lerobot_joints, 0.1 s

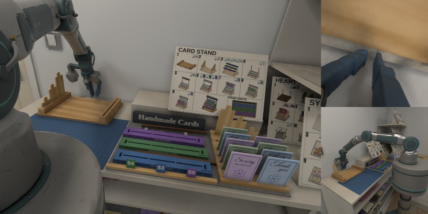R joints 5 76 49 -7 40 21, 825 -85 39, 24 -10 -97, 37 93 0, 16. Torso joints 359. Base. Camera -216 -193 478, 86 -25 -45, -24 -97 8
{"j1.pos": 4.7, "j2.pos": 76.0, "j3.pos": 49.1, "j4.pos": -6.7, "j5.pos": 40.3, "j6.pos": 21.3, "grip.pos": 18, "t1.pos": 358.8, "forward.pos": 0.0, "left.pos": 0.0, "turn_left.pos": 0.0}

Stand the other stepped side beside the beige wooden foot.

{"j1.pos": 4.8, "j2.pos": 78.5, "j3.pos": 45.5, "j4.pos": -6.5, "j5.pos": 41.4, "j6.pos": 21.0, "grip.pos": 18, "t1.pos": 358.7, "forward.pos": 0.0, "left.pos": -0.1, "turn_left.pos": 0.0}
